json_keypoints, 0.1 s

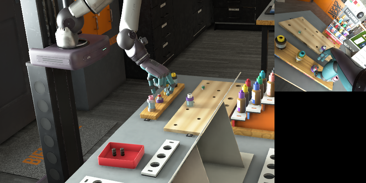R 512 -77 63, -1 2 -100, 99 14 -1, 42, tips 15 18 125, 24 74 126, 7 77 125, -9 41 64, -21 40 58. Base. Camera 1266 -1505 733, -48 79 -38, 87 49 -8
{"arm": {"points": [512.5, -79.3, 182.8, 480.8, -81.6, 63.0, 542.4, -72.9, 62.7], "thumb": [14.5, 18.4, 124.9], "index": [24.0, 73.8, 125.7], "middle": [6.7, 77.4, 124.8], "ring": [-9.4, 40.8, 63.7], "little": [-21.3, 39.8, 57.7]}, "base": [0.0, 0.0, 0.000]}

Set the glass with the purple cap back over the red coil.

{"arm": {"points": [565.7, -71.9, 200.3, 532.7, -80.0, 80.5, 596.1, -60.5, 80.1], "thumb": [14.5, 16.3, 124.9], "index": [23.9, 76.5, 125.6], "middle": [6.7, 77.4, 125.8], "ring": [-10.4, 40.7, 65.1], "little": [-21.3, 39.8, 59.1]}}
